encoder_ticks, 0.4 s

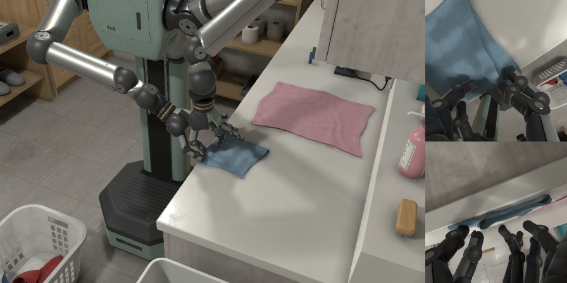R joints 82 -14 -100 82 -23 -6 14, 365 424 928, -5 84 -53, -96 10 26, 82, tips 0 -51 145, 23 103 129, 0 49 146, -23 103 129. L joints -20 125 8 124 -63 19 -87, 386 427 937, -6 6 -100, 72 -69 -9, 31, tips 0 11 145, 23 -104 128, 0 -37 147, -23 -105 127. Torso joints 679. Camera 1322 825 1759, -73 -30 -62, -40 92 3
2976,1883,913,2982,1786,1976,2203,82,0,-51,145,23,103,129,0,49,146,-23,103,129,1820,3475,2135,3464,1329,2259,1058,31,0,11,145,23,-104,128,0,-37,147,-23,-105,127,679

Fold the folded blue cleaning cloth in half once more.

2974,1883,913,2979,1784,1979,2205,83,0,-52,145,23,103,129,0,49,146,-23,102,129,1820,3465,2117,3467,1330,2244,1050,31,0,12,145,23,-103,128,0,-37,147,-23,-106,126,679
